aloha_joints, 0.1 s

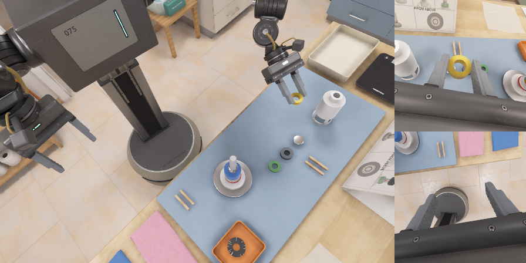R joints 144 30 -114 114 -69 30 -21, 485 -197 402, 25 7 -96, 26 -97 0, 80. L joints 103 68 -112 119 -32 -37 -61, 618 384 222, 84 -7 -54, -8 -100 0, 36. Torso joints 799. Base. Camera 831 -43 840, -44 17 -88, 57 81 -12
[1.798, 1.179, -1.951, 2.076, -0.551, -0.646, -1.068, 0.33, 2.522, 0.522, -1.987, 1.996, -1.204, 0.528, -0.361, 0.73, 0.799, 0.000, 0.000, 0.000]

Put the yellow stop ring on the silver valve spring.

[1.841, 1.076, -1.918, 2.094, -0.679, -0.674, -0.919, 0.29, 2.521, 0.523, -1.987, 1.995, -1.204, 0.528, -0.363, 0.73, 0.799, 0.000, 0.000, 0.000]
